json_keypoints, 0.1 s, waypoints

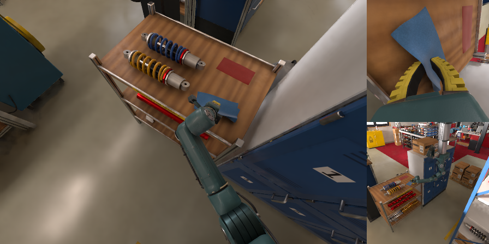R 267 -379 862, -3 -64 -77, -4 -76 64, 16. Base. Camera 229 -48 1491, 18 -31 -93, -86 -51 0
{"arm": {"points": [270.3, -302.1, 954.1, 267.5, -365.5, 850.7, 266.1, -392.9, 873.7]}, "base": [0.0, 0.0, 0.000]}

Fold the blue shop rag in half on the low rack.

{"arm": {"points": [269.6, -286.5, 974.7, 266.6, -348.5, 870.3, 265.2, -377.9, 894.8]}, "base": [-0.1, 0.4, 0.000]}
